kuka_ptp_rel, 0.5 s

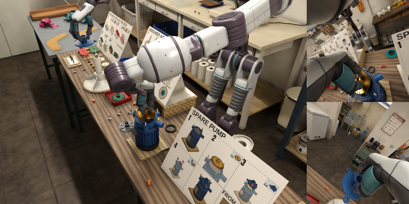R joints 111 62 -103 97 -113 53 -136, 785 -378 359, 7 0 -100, 100 0 7, 23, tips 21 37 153, 34 80 155, 8 80 154. L joints 97 17 -107 37 130 -107 -136, 777 178 217, -6 -3 -100, 91 41 -7, 10, tips 21 -39 153, 34 -68 155, 9 -71 154. Torso joints 551. Base. Camera 1249 901 879, -47 -66 -59, -81 59 -2

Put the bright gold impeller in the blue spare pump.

R: PTP_REL {A1 0.04, A2 -0.21, A3 0.05, A4 -0.31, A5 0.13, A6 0.00, A7 -0.14}
R: GRIP(7.8)
R: SET_thumb({thumb_x 1.2, thumb_y 0.0, thumb_z -0.1})
L: PTP_REL {A1 -0.65, A2 -0.83, A3 0.18, A4 -1.78, A5 -0.47, A6 -0.25, A7 -0.87}
L: GRIP(0.4)
